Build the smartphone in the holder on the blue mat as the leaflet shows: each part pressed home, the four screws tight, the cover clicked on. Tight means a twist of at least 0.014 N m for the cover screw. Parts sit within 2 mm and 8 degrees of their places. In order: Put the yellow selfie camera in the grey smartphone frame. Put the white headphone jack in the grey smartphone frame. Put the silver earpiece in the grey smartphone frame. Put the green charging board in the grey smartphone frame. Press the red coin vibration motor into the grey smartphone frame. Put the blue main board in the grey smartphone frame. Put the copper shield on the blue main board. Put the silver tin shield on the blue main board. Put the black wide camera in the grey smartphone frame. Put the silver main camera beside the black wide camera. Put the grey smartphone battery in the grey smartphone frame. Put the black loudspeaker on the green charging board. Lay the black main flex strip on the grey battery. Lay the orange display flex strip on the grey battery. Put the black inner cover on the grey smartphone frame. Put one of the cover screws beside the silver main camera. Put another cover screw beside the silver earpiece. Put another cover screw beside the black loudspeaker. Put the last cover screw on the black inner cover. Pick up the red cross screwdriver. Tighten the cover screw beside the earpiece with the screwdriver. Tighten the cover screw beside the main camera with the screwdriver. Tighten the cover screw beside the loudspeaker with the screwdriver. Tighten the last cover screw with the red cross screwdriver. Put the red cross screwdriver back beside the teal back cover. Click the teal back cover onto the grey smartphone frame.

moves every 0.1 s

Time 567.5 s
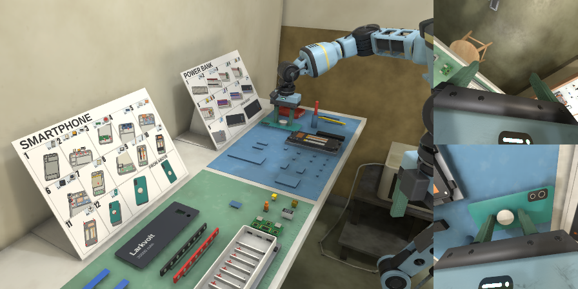C528 R568649574500600500414500551051e640566578 L578599353500600500507500400110e626558294

R500500500500500500492
R500500499
R500501499500500500492
R500500500500500500492
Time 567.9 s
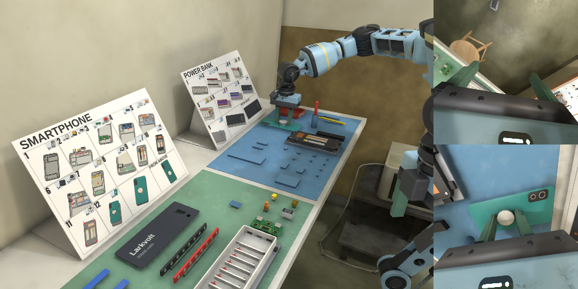C528 R568649574500600500414500551035e640566578 L578599353500600500507500400110e626558294

R500500500500500500492
R500500500500500500492
hold
hold
R500500500500500500492
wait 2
R500498500
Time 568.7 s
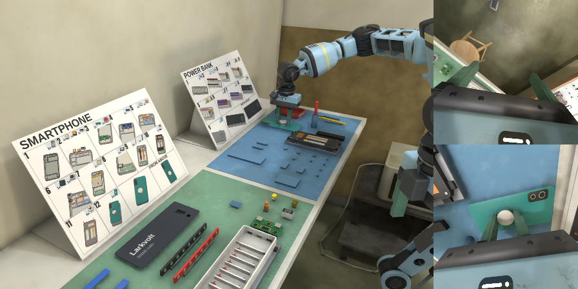C528 R568649574500600500414500551033e640566578 L578599353500600500507500400110e626558294

R500495500
R500491500
R500487500
R500482498
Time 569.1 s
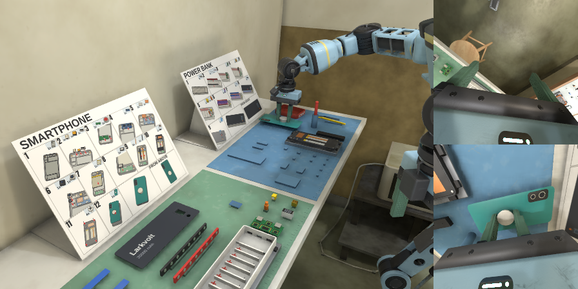C528 R568644574500600500414500551033e641565579 L578599353500600500507500400110e626558294

R501480495
R506484488
R511491481
R513496476
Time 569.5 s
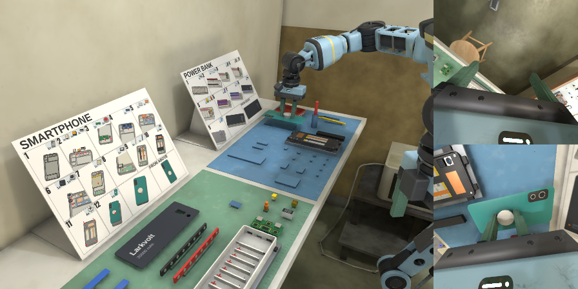C528 R571638568500600500414500551033e644563580 L578599353500600500507500400110e626558294

R513498475
R515499475
R515499475
R514500475
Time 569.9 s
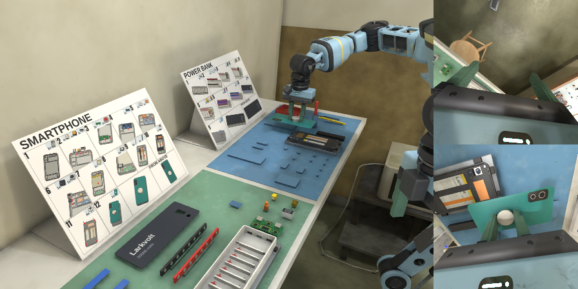C528 R578638557500600500414500551033e648563581 L578599353500600500507500400110e626558294

R513500476
R512500475e500497500
R512500474
R513499475
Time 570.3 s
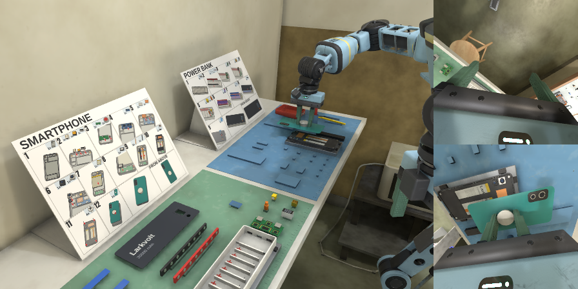C528 R583638545500600500414500551033e648562581 L578599353500600500507500400110e626557294

R515500475
R513500476
R512500476
R512501477
